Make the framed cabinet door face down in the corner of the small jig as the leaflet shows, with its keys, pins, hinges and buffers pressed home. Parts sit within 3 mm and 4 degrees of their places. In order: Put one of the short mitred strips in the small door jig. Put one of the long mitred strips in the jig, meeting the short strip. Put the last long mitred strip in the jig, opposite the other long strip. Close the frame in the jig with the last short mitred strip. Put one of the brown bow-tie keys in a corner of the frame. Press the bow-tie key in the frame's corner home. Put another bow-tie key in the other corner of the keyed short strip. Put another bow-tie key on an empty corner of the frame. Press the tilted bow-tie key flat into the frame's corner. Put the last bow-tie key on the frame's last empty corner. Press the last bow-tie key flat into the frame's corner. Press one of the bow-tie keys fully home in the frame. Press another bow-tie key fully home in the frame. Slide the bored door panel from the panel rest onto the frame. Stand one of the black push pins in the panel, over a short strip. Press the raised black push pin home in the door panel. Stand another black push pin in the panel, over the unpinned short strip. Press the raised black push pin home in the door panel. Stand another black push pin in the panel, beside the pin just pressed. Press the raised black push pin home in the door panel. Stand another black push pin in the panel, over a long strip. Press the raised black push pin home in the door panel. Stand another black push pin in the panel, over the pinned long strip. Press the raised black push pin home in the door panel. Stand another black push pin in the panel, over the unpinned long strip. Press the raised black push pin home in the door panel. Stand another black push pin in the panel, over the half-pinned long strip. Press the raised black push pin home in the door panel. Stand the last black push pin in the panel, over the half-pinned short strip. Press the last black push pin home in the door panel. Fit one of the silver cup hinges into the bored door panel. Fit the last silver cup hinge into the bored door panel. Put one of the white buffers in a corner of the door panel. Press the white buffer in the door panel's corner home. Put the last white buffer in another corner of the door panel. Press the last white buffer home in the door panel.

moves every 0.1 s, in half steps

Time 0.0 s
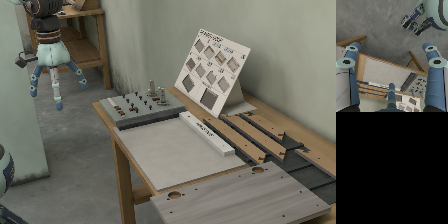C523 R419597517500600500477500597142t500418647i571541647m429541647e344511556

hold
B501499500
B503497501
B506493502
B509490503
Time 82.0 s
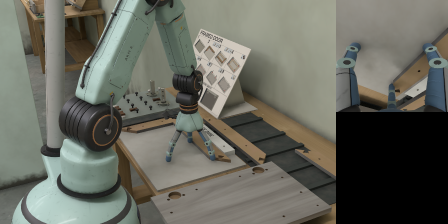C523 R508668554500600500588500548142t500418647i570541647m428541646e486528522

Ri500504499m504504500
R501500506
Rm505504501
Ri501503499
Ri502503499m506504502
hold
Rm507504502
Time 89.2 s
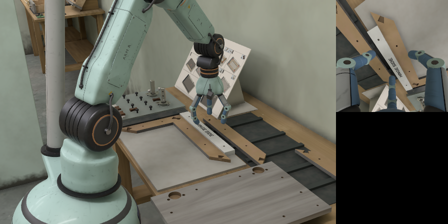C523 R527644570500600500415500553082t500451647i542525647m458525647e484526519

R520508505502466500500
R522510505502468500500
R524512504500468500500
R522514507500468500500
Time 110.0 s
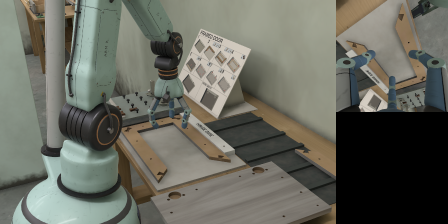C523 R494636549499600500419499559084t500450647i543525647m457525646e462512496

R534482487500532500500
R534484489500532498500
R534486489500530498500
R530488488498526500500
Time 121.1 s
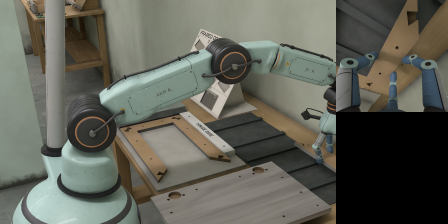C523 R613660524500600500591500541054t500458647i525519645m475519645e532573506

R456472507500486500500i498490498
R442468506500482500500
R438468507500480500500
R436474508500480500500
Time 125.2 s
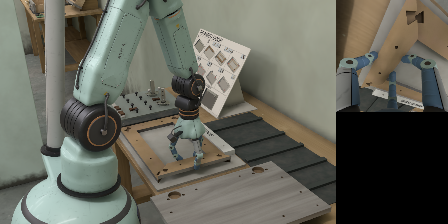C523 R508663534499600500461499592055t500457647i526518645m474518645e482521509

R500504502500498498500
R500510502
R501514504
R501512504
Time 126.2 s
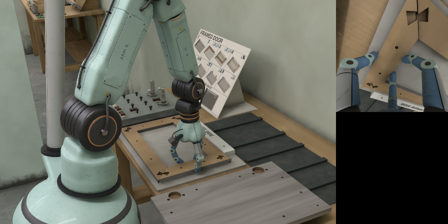C523 R508666534500600500459500591055t500457647i526518645m474518645e484523512

R500502500
R500504500
R500504500
R500504500
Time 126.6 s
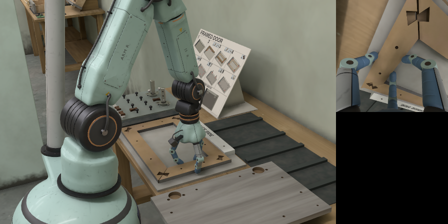C523 R508667534500600500459500591055t500457647i526518645m474518645e485523512

R500504500
hold
R500504500
R500504500
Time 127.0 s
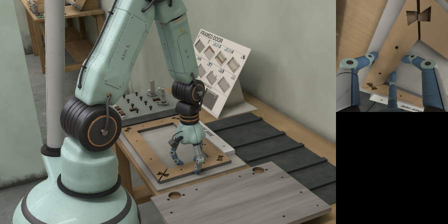C523 R508668534500600500459500591055t500457647i526518645m474518645e485524513

R500504500
R500506500
R500500500
hold
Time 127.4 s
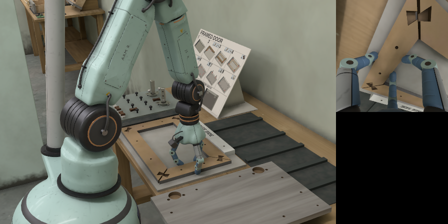C523 R508668534500600500459500591055t500457647i526518645m474518645e486524513

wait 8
Ri501490499
hold
hold
R498500500
R499500502
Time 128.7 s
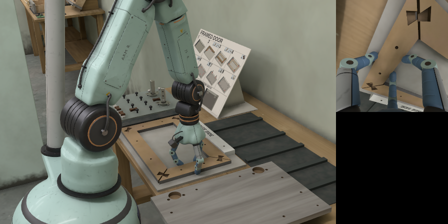C523 R508668535500600500459500591055t500457647i526518645m474518645e486524513

hold
R500500502
R499500502
R499500504500502500500
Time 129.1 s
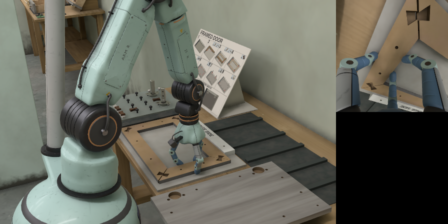C523 R508668535500600500459500591055t500457647i526518645m474518645e485524513

hold
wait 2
R498498500
hold
R498500500
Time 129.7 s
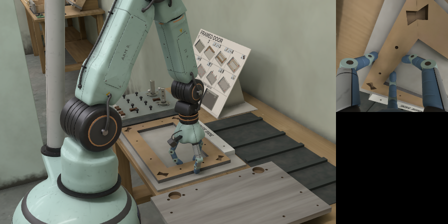C523 R508668535500600500460500592055t500457647i526518645m474518645e485524513

hold
Ri494494498m505494498
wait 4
Ri497492498m504492498
hold
hold
hold
R500500502
R500502502
hold
hold
Rt500511498i497495498m503495498
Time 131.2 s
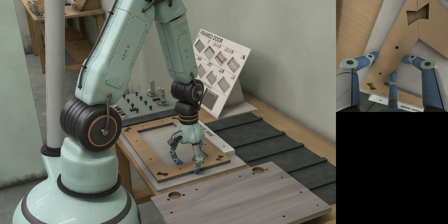C523 R508668535500600500460500592054t500457647i525519645m475519645e485524513

Rt500503500i499498500m501498500
Rt500499500i501501500m499501500
Rt500497500i503501500m497502500
R500502500t500495499i506503500m494503500
Rt500489500i518507501m482507501
Rt500492500i516506501m485505501
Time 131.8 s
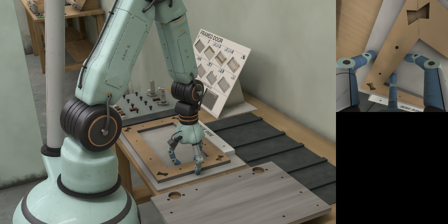C523 R508668536500600500460500592069t500450646i532522645m468522645e486524514

Rt500499500i511503501m489503501
hold
Ri502500501m497500501
Rt500502500
Rt500501500i501500500m498500500
Rm498500500
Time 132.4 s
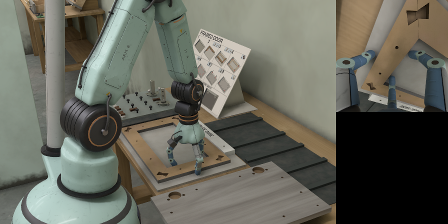C523 R507668536500600500460500592084t500450647i543525646m456525647e485524513

hold
Ri502500500
R500498500
R500488500
R500476500i500500501m501500500
R500472500i499500500m501500500
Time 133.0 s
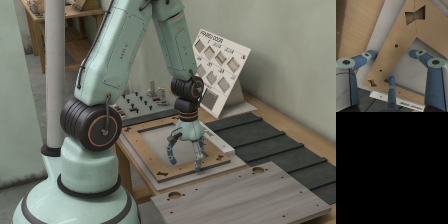C523 R507664536500600500460500592086t500450647i544525647m456525647e483522512

R500474500
R500486502
R500496502
R500500500
hold
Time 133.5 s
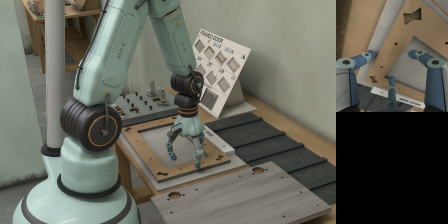C523 R508662536500600500460500592085t500450647i543525647m456525647e481521510

hold
hold
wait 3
R500486500
R500470502
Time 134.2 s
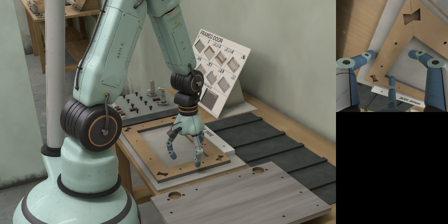C523 R508660536500600500460500592085t500450647i543525647m456525647e480520509

R503452503
R505442505
R506440507
R509438510
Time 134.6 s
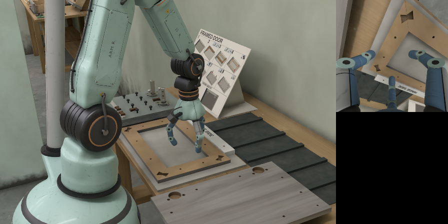C523 R509647537500600500460500592085t500450647i543525647m456525647e472515502

R514440515
R519442518
R519450520
R519458520
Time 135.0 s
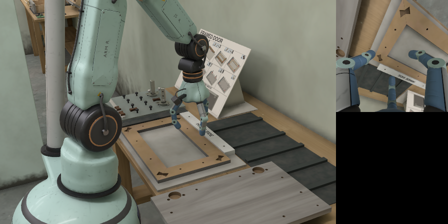C523 R512635541500600500460500592085t500450647i543525647m456525647e466513497

R517468516
R511478512
R506488507
hold
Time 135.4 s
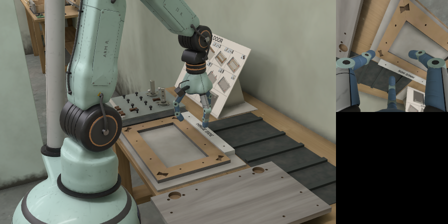C523 R515631543500600500460500592085t500450647i543525647m456525647e466513497

hold
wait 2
B499503500
B498507500
R499500502500502500500 B497510500
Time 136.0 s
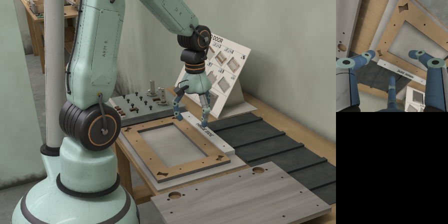C523 R513631544500600500460500592085t500450647i543525647m456525647e465513498

B496513500
B495516500
R500500500 B494519500
B493521499
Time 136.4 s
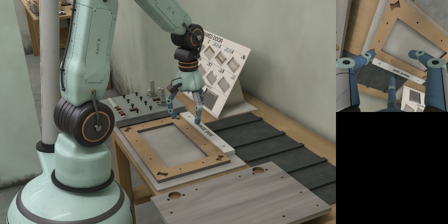C523 R508631550500600500461500592085t500450647i543525647m456525647e460513503

B492524499
B492527500
B491529500
B490531500
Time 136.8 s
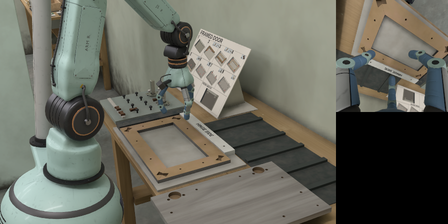C523 R500631560500600500461500592085t500450647i543525647m456525647e452513512

B490533499
B490535499
B489537499
B488537500
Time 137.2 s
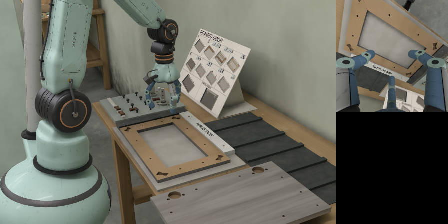C523 R490631572500600500461500592085t500450647i543525647m456525647e442513524

B488538500
B488538500
B488539499
B488539499
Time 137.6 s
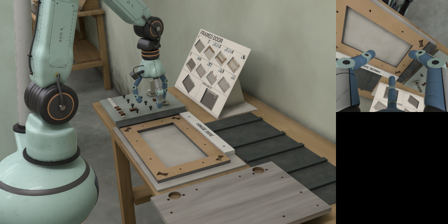C523 R479631583500600500461500592085t500450647i543525647m456525647e430513538

B487539499
B487539500
B488538500
B489536500
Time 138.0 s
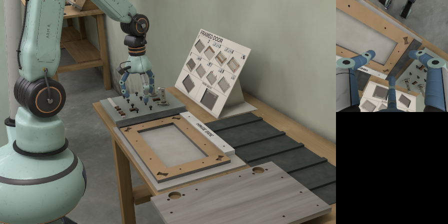C523 R466631598500600500461500592085t500450647i543525647m456525647e418513551

B489535499
B490533499
B491531500
B491530500
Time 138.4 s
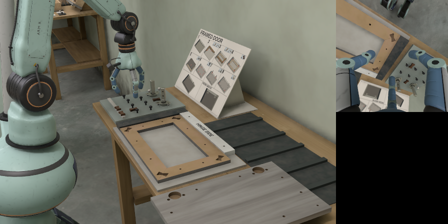C523 R456631610500600500462500592085t500450647i543525647m456525647e408513563

B491527500
B492525499
B493522499
B494519500
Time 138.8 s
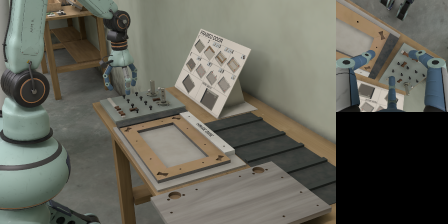C523 R449631618500600500462500592085t500450647i543525647m456525647e400513571

B495517500
B496514500
B497510500
B498507500
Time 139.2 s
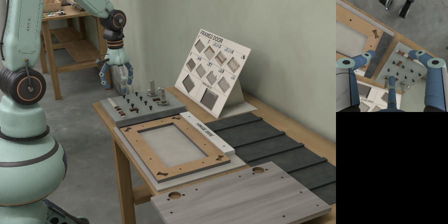C523 R445631622500600500462500592085t500450647i543525647m456525647e396513576

B499504500
hold
hold
hold
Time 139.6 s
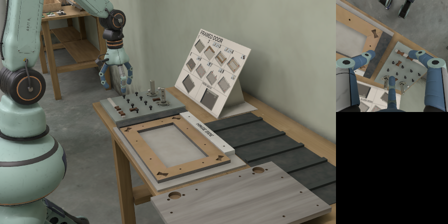C523 R445631623500600500462500592085t500450647i543525647m456525647e396513577

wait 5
Rt500499500i501500500m499500500
Rt500493502i507504502m494504502
Rt500482502i516509502m484509502
Rt500473501i521512501m477513501
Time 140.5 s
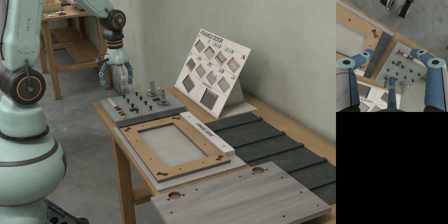C523 R445631623500600500462500592101t500441648i550529648m450529649e396513577

Rt500478499i521512498m479512498
hold
Rt500494498m495503498
hold
